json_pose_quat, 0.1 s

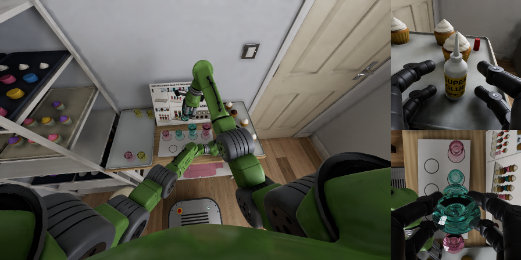R 573 -4 261, 0 31 -95, 100 0 0, 27, tips 18 -22 146, 18 21 145, -18 22 146, -18 -20 146. L 456 -258 34, 13 -96 -24, -99 -13 0, 51, tips 19 34 147, 18 -34 146, -18 -34 147, -18 34 146. Base. Camera 104 -7 807, 54 -5 -84, -9 -100 0
{"right": {"position": [0.573, -0.004, 0.261], "rotation": [0.111, -0.700, -0.697, -0.110], "gripper": 0.027, "thumb": [0.018, -0.022, 0.146], "index": [0.018, 0.021, 0.145], "middle": [-0.018, 0.022, 0.146], "ring": [-0.018, -0.020, 0.146]}, "left": {"position": [0.456, -0.258, 0.034], "rotation": [0.406, 0.593, -0.519, 0.462], "gripper": 0.051, "thumb": [0.019, 0.034, 0.147], "index": [0.018, -0.034, 0.146], "middle": [-0.018, -0.034, 0.147], "ring": [-0.018, 0.034, 0.146]}, "base": [0.000, 0.000, 0.000]}

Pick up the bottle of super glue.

{"right": {"position": [0.572, -0.005, 0.263], "gripper": 0.012, "thumb": [0.018, -0.010, 0.142], "index": [0.018, 0.004, 0.139], "middle": [-0.018, 0.004, 0.140], "ring": [-0.018, -0.005, 0.140]}, "left": {"position": [0.457, -0.260, 0.035], "rotation": [0.405, 0.593, -0.519, 0.463], "index": [0.018, -0.033, 0.147]}}
